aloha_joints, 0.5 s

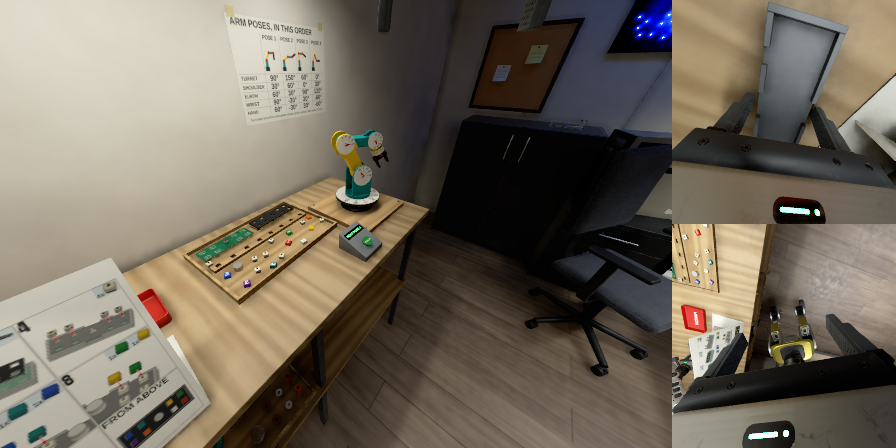R joints 157 -5 -140 48 -12 111 -146, 401 -41 536, 0 0 -100, 0 -100 0, 110. L joints 40 111 -104 72 138 -44 -78, 72 701 20, 0 0 -100, -25 -97 0, 81. Torso joints 465. Base. Head 10 35. Camera 127 16 496, 81 14 -57, 18 -98 0
[0.702, 1.946, -1.807, 1.264, 2.417, -0.770, -1.359, 0.74, 2.732, -0.083, -2.450, 0.830, -0.210, 1.932, -2.545, 1.00, 0.465, 0.000, 0.000, 0.000, 0.176, 0.603]

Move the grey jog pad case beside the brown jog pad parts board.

[0.711, 1.930, -1.826, 1.254, 2.426, -0.759, -1.364, 0.55, 2.732, -0.083, -2.450, 0.830, -0.210, 1.932, -2.545, 1.00, 0.465, 0.000, 0.000, 0.000, 0.176, 0.603]
